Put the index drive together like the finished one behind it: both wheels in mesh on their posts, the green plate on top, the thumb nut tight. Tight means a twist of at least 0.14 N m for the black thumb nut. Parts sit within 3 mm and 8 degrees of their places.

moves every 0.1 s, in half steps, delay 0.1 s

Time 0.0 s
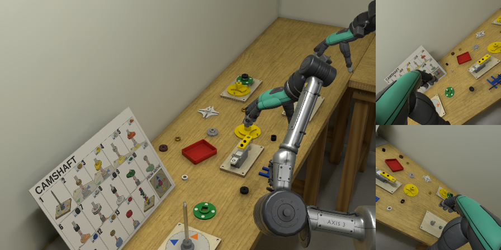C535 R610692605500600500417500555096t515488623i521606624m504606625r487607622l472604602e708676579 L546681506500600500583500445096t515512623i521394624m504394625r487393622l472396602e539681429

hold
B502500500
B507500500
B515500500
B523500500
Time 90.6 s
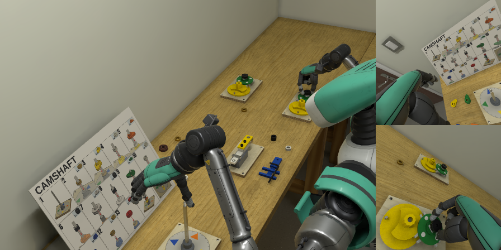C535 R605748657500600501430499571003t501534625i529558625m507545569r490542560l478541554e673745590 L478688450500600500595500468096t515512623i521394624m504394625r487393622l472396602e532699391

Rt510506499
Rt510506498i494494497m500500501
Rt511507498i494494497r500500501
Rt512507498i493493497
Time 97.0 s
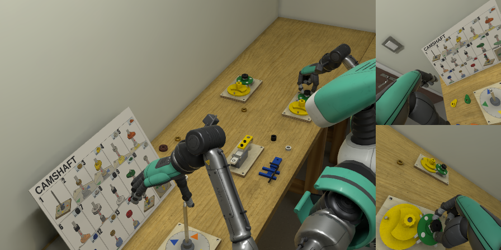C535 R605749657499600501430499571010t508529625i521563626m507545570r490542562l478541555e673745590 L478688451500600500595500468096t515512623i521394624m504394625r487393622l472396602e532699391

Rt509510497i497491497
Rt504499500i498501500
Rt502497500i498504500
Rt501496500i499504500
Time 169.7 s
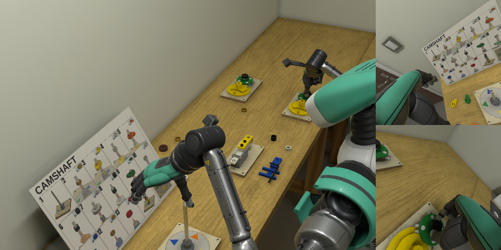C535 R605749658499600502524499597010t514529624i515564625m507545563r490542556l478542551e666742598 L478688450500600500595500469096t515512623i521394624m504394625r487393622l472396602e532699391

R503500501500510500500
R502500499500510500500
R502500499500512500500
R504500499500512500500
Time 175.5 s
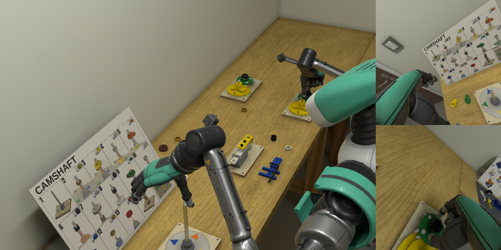C535 R605749658499600501551499586022t515521624i515572625m507544574r490540566l479539559e667729604 L478688450500600500595500469096t515512623i521394624m504394625r487393622l472396602e532699391

R499480498e506472509
R498470501e506464509
R500470500e506462509
R502472499
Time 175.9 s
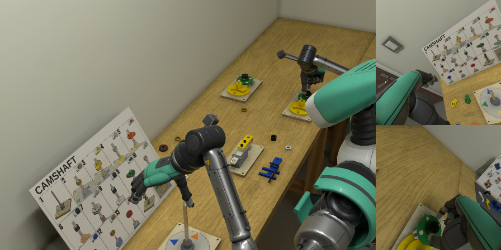C535 R604744658499600501551499586022t515521624i515572625m507544574r490540566l479539559e667722606 L478688451500600500595500468096t515512623i521394624m504394625r487393622l472396602e532699391

R502478499e504476505
R501482502
R500488500e505474502
R500492500
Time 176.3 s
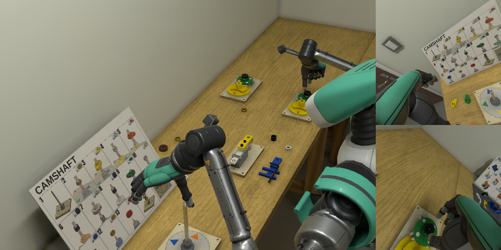C535 R605740658499600501551499586022t515521624i515572625m507544574r490540566l479539559e668718606 L478688450500600500595500469096t515512623i521394624m504394625r487393622l472396602e532699391

hold
hold
hold
Rt500498500i500502500
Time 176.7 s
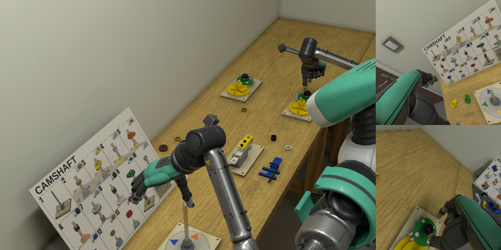C535 R605739658499600501551499586022t515521624i515572625m507544574r490540566l479539559e668717606 L478688450500600500595500468096t515512623i521394624m504394625r487393622l472396602e532699391

R499492498500496500500t500492500i500508500
R499482496500490500500t500487500i500513500e506486500
R498470494500484500500t500484500i500516500e511478500
R496462491500480500500t500482500i500517500
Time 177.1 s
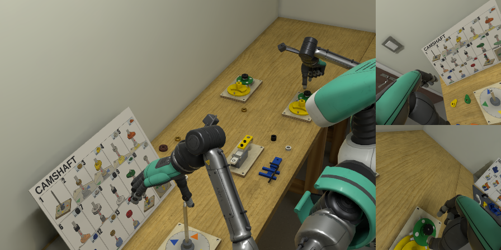C535 R604737657499600501547499588036t515512624i515583625m507544574r490540566l479539559e670715606 L478688450500600500595500469096t515512623i521394624m504394625r487393622l472396602e532699391

R492452486499476498500t500482500i500515500
R490444485499470498500t500484499i500515498
R488450481499468498500
R487458479498468501500
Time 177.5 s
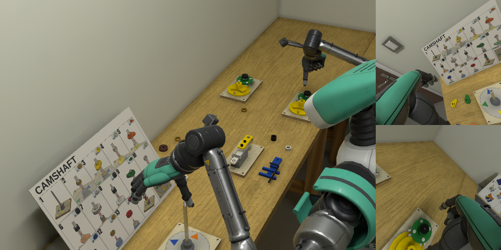C535 R603727655500600501530499595068t515490624i515603624m507544574r490540566l479539559e670713607 L478688450500600500595500468096t515512623i521394624m504394625r487393622l472396602e531700391

R487466477498468501500
R486468475500466500500
R486470471500466500500
R487470467500468500500
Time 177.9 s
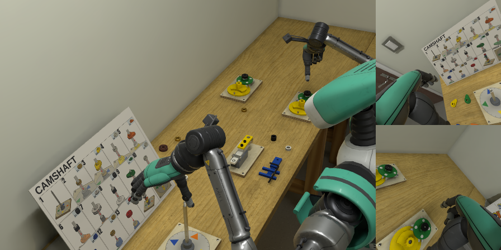C535 R600720650500600501508499600072t515488623i515606624m507544574r490540566l479539559e670715606 L478688451500600500595500468096t515512623i521394624m504394625r487393622l472396602e531700391

R486472465500468500500
R485472463500468500500
R484474461498468501500
R486474458498468501500
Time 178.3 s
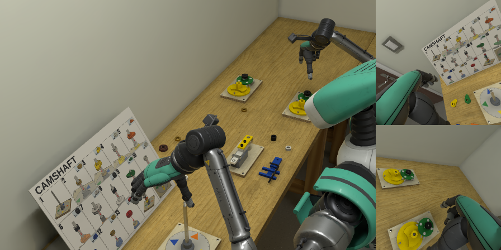C535 R597715643500600501485499599072t515488623i515606624m507544574r490540566l479539559e669716607 L478688450500600500595500469096t515512623i521394624m504394625r487393622l472396602e531700391

R486476454500466500500
R484480450500466500500
R485482446500468500500
R484484444498468501500
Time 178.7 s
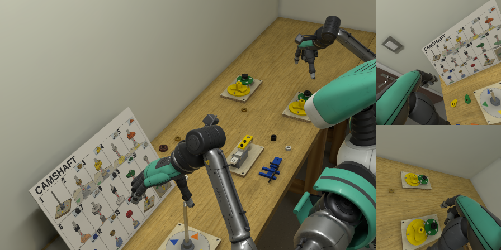C535 R594710633500600501463499593072t515488623i515606624m507544574r490540566l479539559e669716607 L478688450500600500595500469096t515512623i521394624m504394625r487393622l472396602e531700391

R483488442498468501500
R481490443498468501500
R483494447500472500500
R486496454500476500500
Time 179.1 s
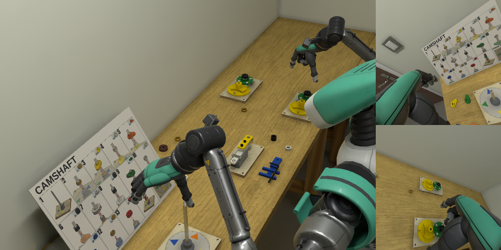C535 R590708621500600501443500582072t515488623i515606624m507544574r490540566l479539559e668715607 L478688450500600500595500468096t515512623i521394624m504394625r487393622l472396602e531700391

R490498465498482501500
R494498474498488501500
R497498486498494501500
hold
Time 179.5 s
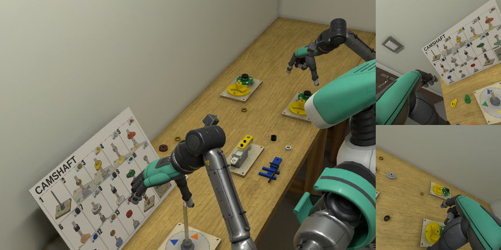C535 R588708615500600500434500575072t515488623i515606624m507544574r490540566l479539559e668715607 L478688450500600500595500468096t515512623i521394624m504394625r487393622l472396602e531700391

hold
hold
hold
hold
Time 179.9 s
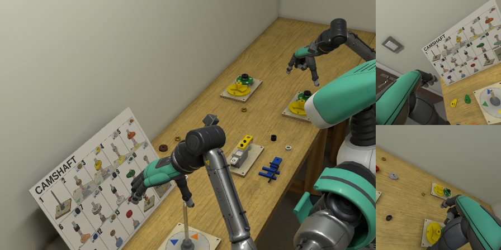C535 R588708615500600500434500575072t515488623i515606624m507544574r490540566l479539559e668715607 L478688450500600500595500468096t515512623i521394624m504394625r487393622l472396602e531700391

hold
hold
hold
hold
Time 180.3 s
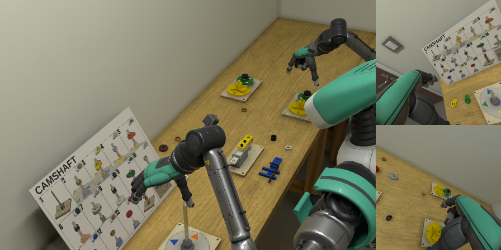C535 R588708615500600500434500575072t515488623i515606624m507544574r490540566l479539559e668715607 L478688450500600500595500468096t515512623i521394624m504394625r487393622l472396602e531700391

hold
hold
hold
hold
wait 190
done
